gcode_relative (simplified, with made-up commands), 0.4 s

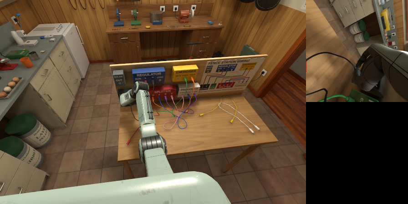R -43 735 107, 16 47 -87, -98 0 -18, 0, tips 22 42 129, 24 68 131, 8 54 76, -13 52 68. Base. Head 83 48. Camera 39 79 847, 8 66 -74, 99 -12 0

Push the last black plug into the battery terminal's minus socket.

G91 G1 X-0.5 Y9.8 Z0.7 A0.0 B0.0 C0.0 S0.0
M100 (thumb) -0.3 -3.2 1.4
M100 (index) -0.3 3.0 1.8
